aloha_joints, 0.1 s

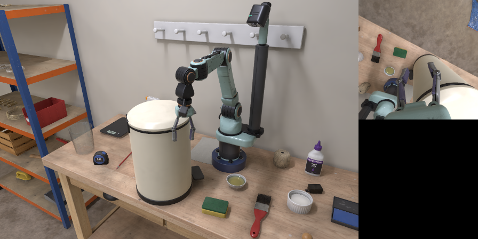R joints 5 18 10 77 25 78 116, 406 -14 361, 10 -2 -99, 67 -73 8, 46. Camera 1059 380 806, -76 -47 -45, -51 86 -4
[0.089, 0.321, 0.172, 1.343, 0.440, 1.368, 2.032, 0.50]

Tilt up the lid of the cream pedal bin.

[-0.258, 0.343, -0.172, 1.319, 0.672, 1.382, 1.986, 0.50]
